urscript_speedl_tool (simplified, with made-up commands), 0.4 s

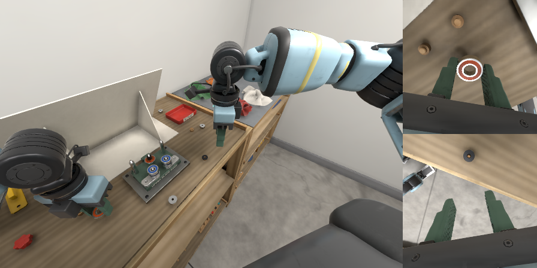R 56 295 321, 0 100 0, 6 0 100, 42. L -258 384 145, 0 100 0, 100 0 2, 34. Base. Camera 1290, 0 66 75, 100 0 0

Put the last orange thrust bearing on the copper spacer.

right: speedl(in_tool([0.064, 0.012, 0.048, 0.01, -0.01, 0.59]), a=5)
right: rq_move(158)
left: speedl(in_tool([0.098, 0.063, -0.160, 0.00, 0.00, 0.00]), a=5)
left: rq_move(254)
set_base([0.000, 0.000, 0.000])
